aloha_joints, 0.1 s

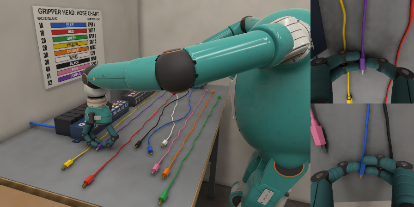R joints 60 94 -77 105 91 -62 24, 373 -463 1, 1 -1 -100, 100 2 1, 5, tips 0 -12 128, 12 8 128, -12 12 129. L joints 65 64 -63 77 85 -79 26, 519 372 3, 1 -2 -100, -100 -1 -1, 9, tips 0 14 129, 12 -12 130, -12 -12 130. Torso joints 486. Base. Camera 97 968 391, 34 -88 -32, -93 -36 -1
[1.129, 1.123, -1.091, 1.339, 1.481, -1.382, 0.447, 0.07, 0.000, 0.014, 0.129, 0.012, -0.012, 0.130, -0.012, -0.012, 0.130, 1.050, 1.634, -1.341, 1.826, 1.594, -1.079, 0.421, 0.04, 0.000, -0.012, 0.128, 0.012, 0.008, 0.128, -0.012, 0.012, 0.129, 0.486, 0.000, 0.000, 0.000]

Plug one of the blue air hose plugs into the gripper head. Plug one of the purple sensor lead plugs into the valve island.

[1.130, 1.123, -1.091, 1.339, 1.481, -1.383, 0.447, 0.00, 0.000, 0.011, 0.128, 0.012, -0.010, 0.129, -0.012, -0.010, 0.130, 1.050, 1.634, -1.342, 1.826, 1.595, -1.078, 0.421, 0.00, 0.000, 0.001, 0.119, 0.012, -0.001, 0.123, -0.012, -0.002, 0.122, 0.486, 0.000, 0.000, 0.000]
